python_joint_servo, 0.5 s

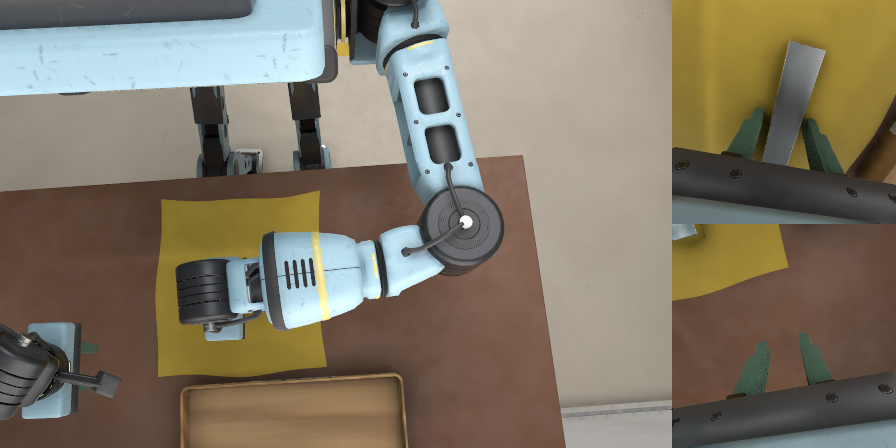R joints 134 39 -94 95 -80 93 -33, 543 -201 80, 0 0 -100, 100 -1 0, 34. L joints 124 14 -90 99 92 -90 -5, 463 2 17, 0 0 -100, 100 0 0, 46. Torso joints 331. Base. Camera 527 155 893, -20 1 -98, 5 100 0
right.servo_j([2.344, 0.683, -1.641, 1.665, -1.402, 1.620, -0.581])
right.gripper.move(0.034)
left.servo_j([2.169, 0.251, -1.578, 1.736, 1.606, -1.565, -0.089])
left.gripper.move(0.046)
torso.move(0.331)
base.move(0.000, 0.000, 0.000)

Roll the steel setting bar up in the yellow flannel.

right.servo_j([2.335, 0.627, -1.642, 1.644, -1.403, 1.610, -0.547])
left.servo_j([2.233, 0.275, -1.539, 1.701, 1.675, -1.615, -0.145])
left.gripper.move(0.049)
